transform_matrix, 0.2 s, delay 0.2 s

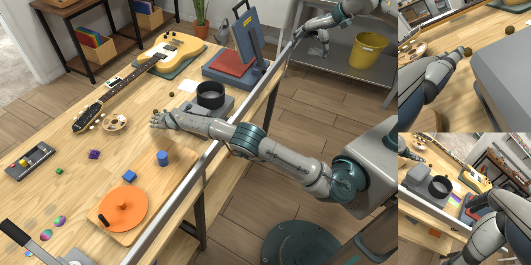R 433 0 1281, 0 0 -100, 94 33 0, 93, tips 15 -10 122, 24 103 119, 6 105 123, -8 32 79, -18 32 71. L 721 433 890, 16 -30 -94, -91 -42 -2, 26, tips 56 -104 74, 27 -140 92, 4 -150 97, -17 -142 92, -40 -121 80. Camera -66 728 1782, 58 -32 -75, -53 -85 -4
right matrix: -0.327 0.945 -0.001 0.433 0.945 0.327 0.001 0.000 0.001 0.000 -1.000 1.281; gripper: 0.093; thumb: 0.015 -0.010 0.122; index: 0.024 0.103 0.119; middle: 0.006 0.105 0.123; ring: -0.008 0.032 0.079; little: -0.018 0.032 0.071
left matrix: 0.388 -0.908 0.158 0.721 -0.858 -0.419 -0.299 0.433 0.337 -0.020 -0.941 0.890; gripper: 0.026; thumb: 0.056 -0.104 0.074; index: 0.027 -0.140 0.092; middle: 0.004 -0.150 0.097; ring: -0.017 -0.142 0.092; little: -0.040 -0.121 0.080

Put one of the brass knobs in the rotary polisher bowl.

right matrix: -0.327 0.945 -0.001 0.433 0.945 0.327 0.001 0.000 0.002 -0.001 -1.000 1.281; middle: 0.005 0.105 0.123; ring: -0.009 0.031 0.079; little: -0.018 0.033 0.070
left matrix: 0.269 -0.948 0.170 0.776 -0.894 -0.311 -0.323 0.405 0.359 -0.066 -0.931 0.879; index: 0.027 -0.139 0.093; middle: 0.004 -0.149 0.097; ring: -0.017 -0.143 0.092; little: -0.039 -0.120 0.080
